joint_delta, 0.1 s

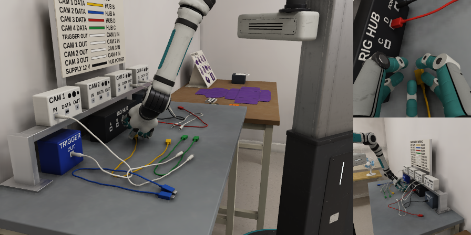R joints -87 84 72 -74 56 -22, 291 556 42, 80 -2 -60, -59 15 -79, 33, tips 0 -24 146, 22 -7 146, 14 20 147, -15 20 147, -23 -7 146. Torso joints 930. Base. Camera -718 922 401, 85 -45 -29, -47 -88 0

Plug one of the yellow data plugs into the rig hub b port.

R516450534550459430509t500494500i506498500m503505500r498505500l494498500 B500500500
